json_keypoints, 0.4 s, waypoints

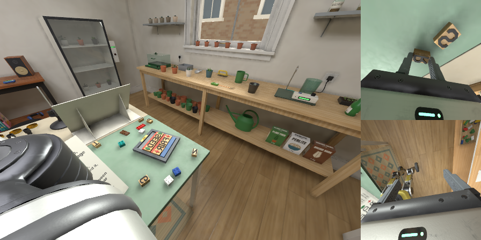R 312 -345 1241, 0 0 -100, 0 -100 0, 110. L -62 726 848, 15 8 -98, -48 87 0, 41. Base. Head 40 36. Camera 107 56 1374, 62 52 -59, 64 -77 0
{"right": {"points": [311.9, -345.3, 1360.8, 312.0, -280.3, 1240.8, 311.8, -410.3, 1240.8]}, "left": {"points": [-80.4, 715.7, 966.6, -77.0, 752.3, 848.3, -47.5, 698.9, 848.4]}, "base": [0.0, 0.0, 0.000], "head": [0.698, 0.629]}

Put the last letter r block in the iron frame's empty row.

{"right": {"points": [311.9, -345.4, 1360.8, 311.9, -280.4, 1240.8, 311.7, -410.4, 1240.8]}, "left": {"points": [-73.7, 707.8, 996.6, -60.8, 727.3, 878.4, -50.8, 708.7, 878.3]}, "base": [0.7, 0.0, 0.000]}
